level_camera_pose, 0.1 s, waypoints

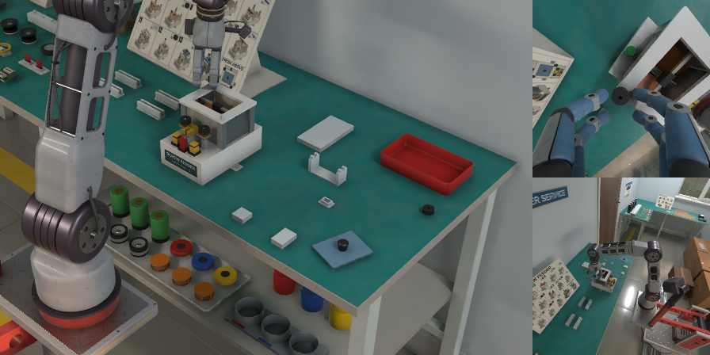R -114 946 1656, -7 100 0, -3 0 -100, 34, tips 19 -25 147, 18 25 147, -18 24 147, -18 -25 147. Base. Camera 1100, 1 59 80, 100 -2 0
R472736664493600500497500400034t500500500i500500500m500500500r500500500 B500500500

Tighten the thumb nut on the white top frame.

R471736663493600499508500400034t500499500m500499500
